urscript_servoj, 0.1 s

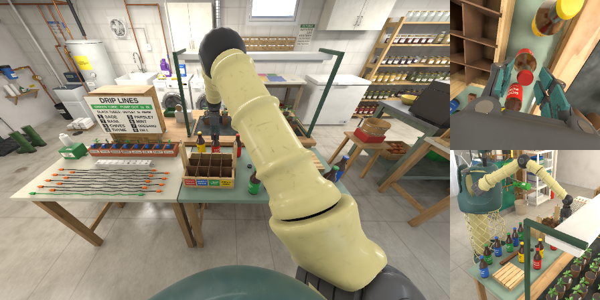R joints 124 -1 -17 73 18 -54 98, 907 -348 977, 0 0 -100, 88 -47 0, 50. Torso joints 654. Base. Camera 127 -38 1515, 70 -34 -62, -44 -90 0
servoj([2.1677, -0.0187, -0.2925, 1.2793, 0.3166, -0.9342, 1.7114])
rq_move(141)
set_torso([0.654])
set_base([0.000, 0.000, 0.0000])

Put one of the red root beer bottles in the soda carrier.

servoj([2.1678, -0.0193, -0.2925, 1.2776, 0.3169, -0.9362, 1.7121])
rq_move(232)
set_base([0.000, 0.000, 0.0001])
